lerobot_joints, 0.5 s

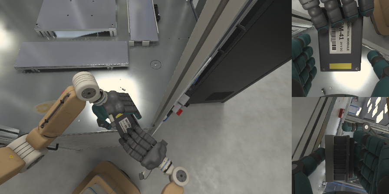R joints 17 -4 65 82 -82 -112, 476 95 61, 1 100 -9, -24 9 97, 54, tips 0 -43 180, 43 37 183, 14 37 183, -14 37 183, -43 37 183. L joints 19 15 105 37 -109 -2, 503 186 88, 14 -35 -93, -91 31 -26, 123, tips 0 76 180, 43 -73 183, 14 -73 183, -14 -73 183, -43 -73 183. Torso joints 655. Camera 399 15 745, 36 21 -91, 64 -77 8
{"right_j1.pos": 16.9, "right_j2.pos": -4.3, "right_j3.pos": 65.5, "right_j4.pos": 82.3, "right_j5.pos": -82.1, "right_j6.pos": -112.2, "right_grip.pos": 34, "right_thumb_x.pos": 0.0, "right_thumb_y.pos": -42.6, "right_thumb_z.pos": 179.9, "right_index_x.pos": 42.7, "right_index_y.pos": 37.1, "right_index_z.pos": 183.5, "right_middle_x.pos": 14.2, "right_middle_y.pos": 37.1, "right_middle_z.pos": 183.5, "right_ring_x.pos": -14.2, "right_ring_y.pos": 37.1, "right_ring_z.pos": 183.5, "right_little_x.pos": -42.7, "right_little_y.pos": 37.1, "right_little_z.pos": 183.5, "left_j1.pos": 19.1, "left_j2.pos": 14.5, "left_j3.pos": 105.4, "left_j4.pos": 37.0, "left_j5.pos": -109.2, "left_j6.pos": -1.8, "left_grip.pos": 79, "left_thumb_x.pos": 0.0, "left_thumb_y.pos": 75.8, "left_thumb_z.pos": 180.4, "left_index_x.pos": 42.7, "left_index_y.pos": -73.0, "left_index_z.pos": 183.4, "left_middle_x.pos": 14.2, "left_middle_y.pos": -73.0, "left_middle_z.pos": 183.4, "left_ring_x.pos": -14.2, "left_ring_y.pos": -73.0, "left_ring_z.pos": 183.4, "left_little_x.pos": -42.7, "left_little_y.pos": -73.0, "left_little_z.pos": 183.4, "t1.pos": 655.0}

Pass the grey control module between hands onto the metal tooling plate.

{"right_j1.pos": 16.9, "right_j2.pos": -4.2, "right_j3.pos": 64.9, "right_j4.pos": 83.4, "right_j5.pos": -82.1, "right_j6.pos": -113.3, "right_grip.pos": 25, "right_thumb_x.pos": 0.0, "right_thumb_y.pos": -19.7, "right_thumb_z.pos": 174.4, "right_index_x.pos": 42.7, "right_index_y.pos": 26.9, "right_index_z.pos": 181.5, "right_middle_x.pos": 14.2, "right_middle_y.pos": 26.9, "right_middle_z.pos": 181.5, "right_ring_x.pos": -14.2, "right_ring_y.pos": 26.9, "right_ring_z.pos": 181.5, "right_little_x.pos": -42.7, "right_little_y.pos": 26.9, "right_little_z.pos": 181.5, "left_j1.pos": 18.7, "left_j2.pos": 13.7, "left_j3.pos": 104.9, "left_j4.pos": 35.9, "left_j5.pos": -108.5, "left_j6.pos": -2.6, "left_grip.pos": 79, "left_thumb_x.pos": 0.0, "left_thumb_y.pos": 76.6, "left_thumb_z.pos": 180.3, "left_index_x.pos": 42.7, "left_index_y.pos": -73.2, "left_index_z.pos": 183.6, "left_middle_x.pos": 14.2, "left_middle_y.pos": -73.2, "left_middle_z.pos": 183.6, "left_ring_x.pos": -14.2, "left_ring_y.pos": -73.2, "left_ring_z.pos": 183.6, "left_little_x.pos": -42.7, "left_little_y.pos": -73.2, "left_little_z.pos": 183.6, "t1.pos": 655.1}
